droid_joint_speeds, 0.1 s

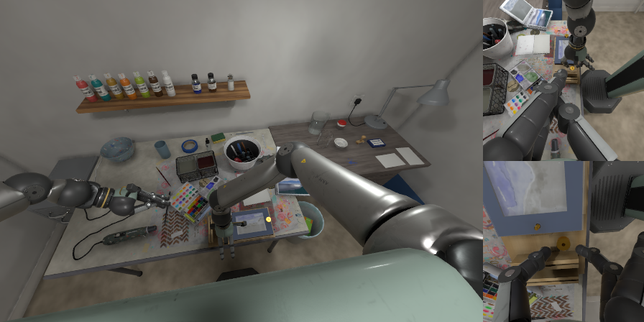R joints 68 -3 -128 80 -50 -16 -5, 366 29 49, -1 1 -100, -100 1 1, 36, tips 0 -28 145, 23 102 129, 0 26 147, -23 102 130. L joints 70 80 -93 115 -43 26 123, 411 235 324, 1 -74 -68, -100 4 -6, 0, tips 0 -22 143, 23 -3 154, 0 -32 158, -23 -10 156. Torso joints 908. Base. Head -9 52. Camera 130 -9 888, 61 -9 -78, -15 -99 0

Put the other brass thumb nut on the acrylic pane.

[-0.21, 0.08, 0.22, -0.17, -0.11, -0.13, -0.25, 0.71, 0.000, 0.000, 0.000, 0.000, 0.000, 0.000, 0.000, 0.000, 0.000, 0.000, 0.000, 0.000, 0.02, 0.01, 0.01, 0.02, -0.02, 0.00, 0.02, 1.00, 0.000, 0.000, 0.000, 0.000, 0.000, 0.000, 0.000, 0.000, 0.000, 0.000, 0.000, 0.000, -0.012, 0.000, 0.000, 0.00, 0.00, 0.00]
